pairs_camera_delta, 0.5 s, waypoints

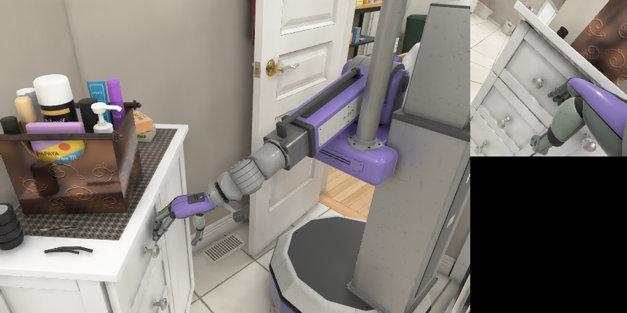R -144 199 817, -36 85 39, -92 -23 -33, 80, tips 15 0 122, 21 95 122, 4 95 122, -12 92 120, -28 94 102. Camera 1245, 0 -87 -49

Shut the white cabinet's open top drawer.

position x=+15 y=+1 z=-1 rotation rx=+0.6 ry=+1.1 rz=-2.8 grip=+3 index index_x=+0 index_y=+0 index_z=+0 middle middle_x=+0 middle_y=+6 middle_z=+0 ring ring_x=-1 ring_y=+13 ring_z=-2 little little_x=-1 little_y=+4 little_z=-2
